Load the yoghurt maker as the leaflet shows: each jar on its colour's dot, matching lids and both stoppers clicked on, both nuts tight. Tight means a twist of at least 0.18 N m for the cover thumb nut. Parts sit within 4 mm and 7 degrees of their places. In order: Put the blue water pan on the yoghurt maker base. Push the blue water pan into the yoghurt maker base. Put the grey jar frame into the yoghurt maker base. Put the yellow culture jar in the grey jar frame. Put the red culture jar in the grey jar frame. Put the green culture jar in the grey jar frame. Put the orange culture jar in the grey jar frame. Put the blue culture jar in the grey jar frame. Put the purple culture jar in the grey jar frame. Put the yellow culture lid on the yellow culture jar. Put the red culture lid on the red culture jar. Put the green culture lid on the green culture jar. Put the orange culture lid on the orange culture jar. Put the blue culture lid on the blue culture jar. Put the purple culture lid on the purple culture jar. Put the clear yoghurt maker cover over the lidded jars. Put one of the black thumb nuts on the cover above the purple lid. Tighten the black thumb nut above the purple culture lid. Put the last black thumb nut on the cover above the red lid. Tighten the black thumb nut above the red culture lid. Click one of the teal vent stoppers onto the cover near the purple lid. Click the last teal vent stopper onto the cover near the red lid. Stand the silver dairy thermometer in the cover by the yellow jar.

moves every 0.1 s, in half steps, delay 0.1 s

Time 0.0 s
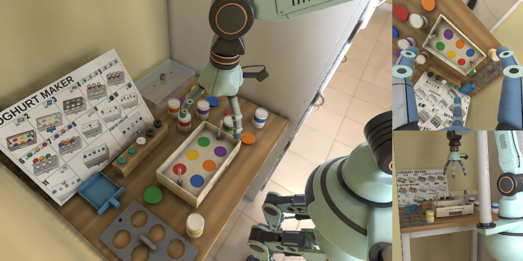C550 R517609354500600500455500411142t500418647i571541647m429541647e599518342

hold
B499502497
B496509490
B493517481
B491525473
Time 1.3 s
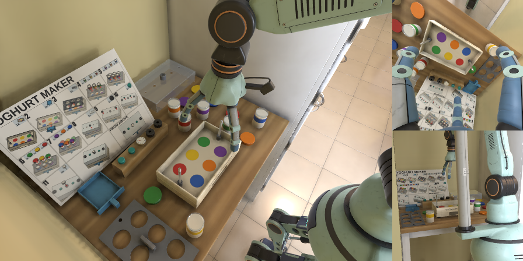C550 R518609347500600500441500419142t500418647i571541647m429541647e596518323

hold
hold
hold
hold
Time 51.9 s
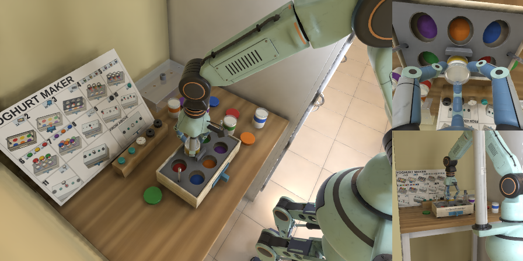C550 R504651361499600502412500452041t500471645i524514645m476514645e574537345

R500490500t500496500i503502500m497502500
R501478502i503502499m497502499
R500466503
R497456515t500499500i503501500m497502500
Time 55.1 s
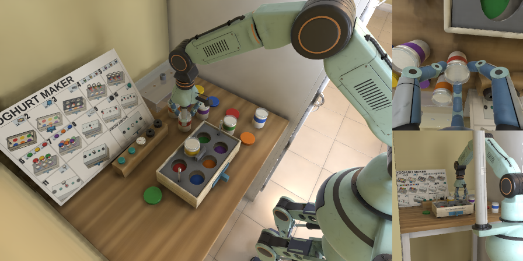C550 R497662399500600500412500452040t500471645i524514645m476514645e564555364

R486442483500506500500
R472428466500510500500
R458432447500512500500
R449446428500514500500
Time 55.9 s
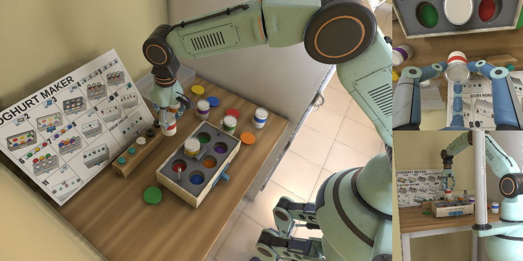C550 R484640375500600501405500469040t500472645i524514645m476515645e563549352

R524474398498518501500
R539480407497516500500
R545500423497512500500
R542520438500510500500
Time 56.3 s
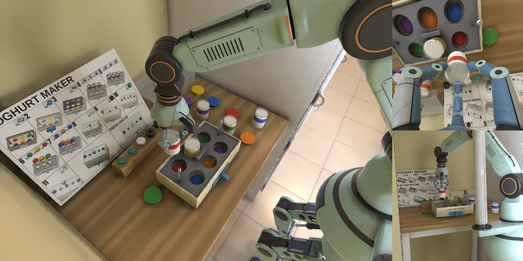C550 R490636354499600501402500481040t500472645i524514645m476515645e569540342

R527532464499506498500
R511532485m534478476
R503522497
R500506500500500500500
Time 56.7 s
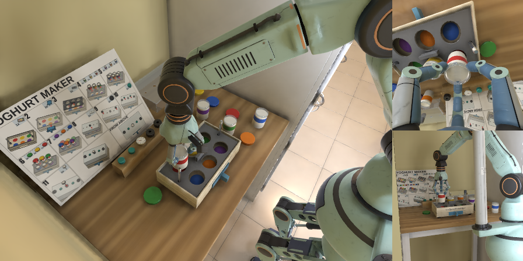C550 R495642347500600500401500485040t500472645i524514645m476514645e571537339

hold
hold
R498500501
R496504501
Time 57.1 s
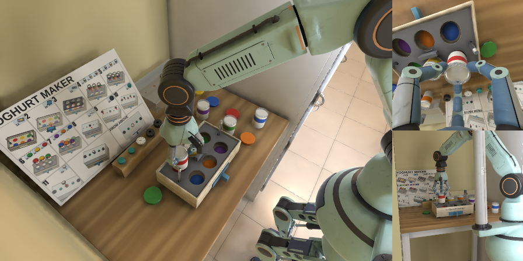C550 R495642347500600501401500485040t500472645i524514645m476514645e571538339

R496508501
R497510500
R498510501498500501500
R500510500
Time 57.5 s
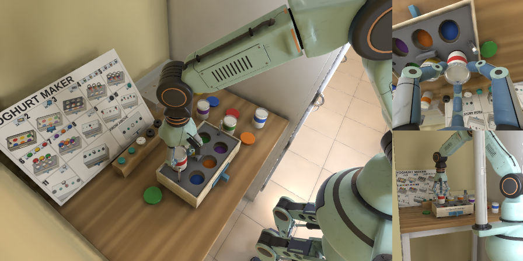C550 R494644347500600500401500485040t500472645i524514645m476514645e570539339

R500510500
R500510500
R500510500
R500510500
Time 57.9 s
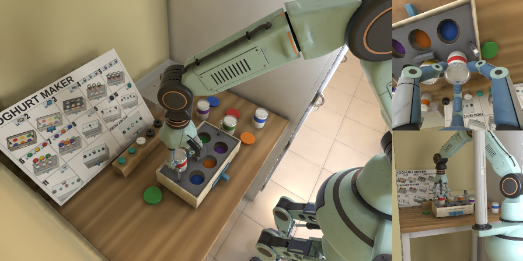C550 R494647347499600500401499485040t500472645i524514645m476514645e569539339

R500510500
R500510500
R500510500
R500510500
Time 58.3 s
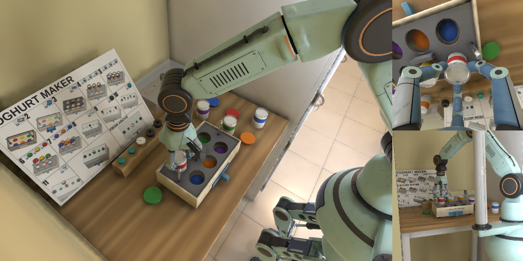C550 R494649347499600500401499485040t500472645i524514645m476514645e568540340

R500510500
hold
Ri465481477m534478476
hold
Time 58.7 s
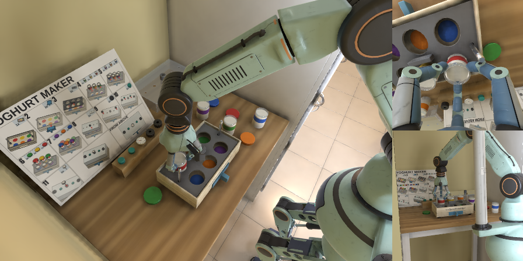C550 R494651347500600500401500485040t500472645i524514645m476514645e567541340

hold
Rt500515494i481489491m519488491
Rt500501500i500499500m501500500
R500496500t500498500i502501500m499501500
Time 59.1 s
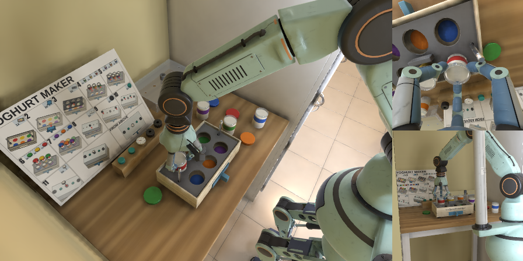C550 R494651347499600500401499485041t500471645i524514646m475514645e567541340

R500490500t500496500i503502500m497502500
R500478500t500496500i503502500
R503466500i502501500m498501500
R515454505500498500500i504502500m497502500
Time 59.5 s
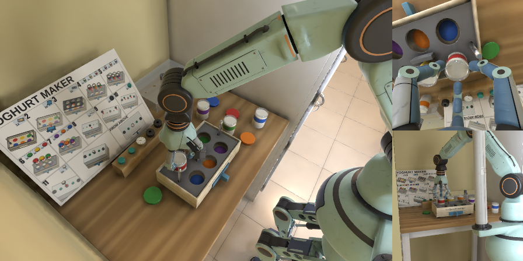C550 R494647347499600500401499485049t500467645i527516646m472516646e568540340

R530446517500496500500t500498501m497502501
R557460533500494497500t500498501i503502501m497501501
R578480552500492497500t500496501i504502501m496502501
R587492562500490500500
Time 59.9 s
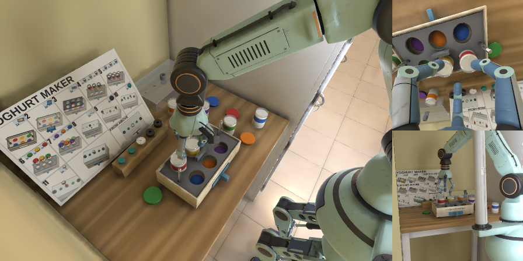C550 R503638352500600500402500481056t500464646i531518646m469518647e576534340

R585496569500488500500i502501500
R578498573500488497500
R573500577500488497500t500499500
R567500582502488499500
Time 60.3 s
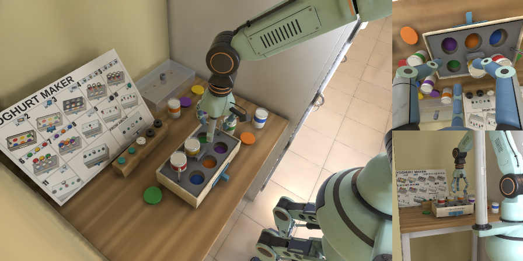C550 R519637366499600499404499474061t500462646i533519647m467519647e589527344

R564502588502488499500
R556512591502488499500
R548524590502490499500
R534548571502492499500
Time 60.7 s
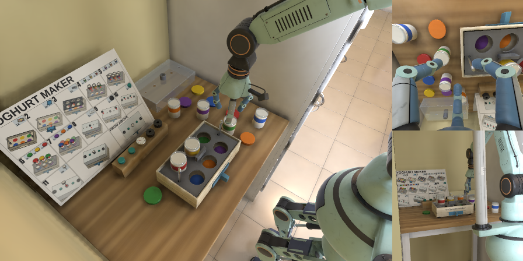C550 R534639387499600499407499464061t500461646i533519647m467519647e595525349

R520566546502494499500
R509560523502496499500
R504542507
R500520500
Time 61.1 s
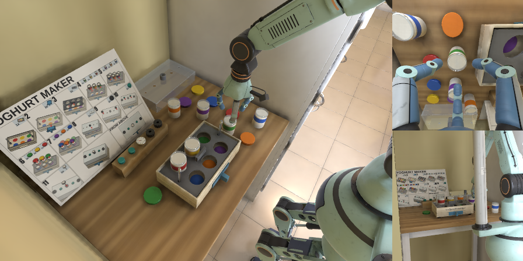C550 R539651396500600499408500460061t500461646i533519647m467519647e591529356

hold
R500502500
hold
R500502500
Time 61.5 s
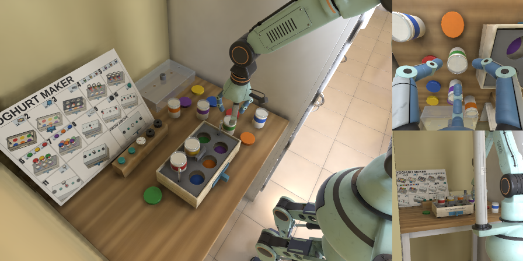C550 R539653396500600500408500460061t500461646i533519647m467519647e589530357

R500508500
R500518497
R499528498
R500534500
